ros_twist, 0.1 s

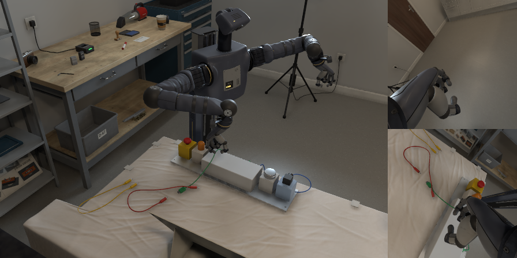R 428 -367 168, 42 3 -91, -87 -25 -42, 15, tips 17 26 107, 17 68 108, 6 44 74, -10 40 66, -21 39 60. L 445 358 268, 9 -16 -98, -32 -94 12, 16, tips 17 -25 107, 17 -69 108, 6 -43 74, -10 -40 66, -21 -39 59. Base. Camera 1279 -1197 1081, -65 52 -55, 63 78 0

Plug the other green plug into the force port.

right_twist: {linear: {x: -0.076, y: -0.213, z: -0.073}, angular: {x: -0.20, y: 0.48, z: -0.02}}
right_gripper: {position: 0.016}
right_thumb: {thumb_x: 0.000, thumb_y: 0.000, thumb_z: 0.000}
right_index: {index_x: 0.000, index_y: 0.000, index_z: 0.000}
right_middle: {middle_x: 0.000, middle_y: 0.000, middle_z: 0.000}
right_ring: {ring_x: 0.000, ring_y: 0.000, ring_z: 0.000}
right_little: {little_x: 0.000, little_y: 0.000, little_z: 0.000}
left_twist: {linear: {x: 0.000, y: 0.000, z: 0.000}, angular: {x: 0.00, y: 0.00, z: 0.00}}
left_gripper: {position: 0.016}
left_thumb: {thumb_x: 0.000, thumb_y: 0.000, thumb_z: 0.000}
left_index: {index_x: 0.000, index_y: 0.000, index_z: 0.000}
left_middle: {middle_x: 0.000, middle_y: 0.000, middle_z: 0.000}
left_ring: {ring_x: 0.000, ring_y: 0.000, ring_z: 0.000}
left_little: {little_x: 0.000, little_y: 0.000, little_z: 0.000}
cmd_vel: {linear: {x: 0.000, y: 0.000}, angular: {z: 0.00}}
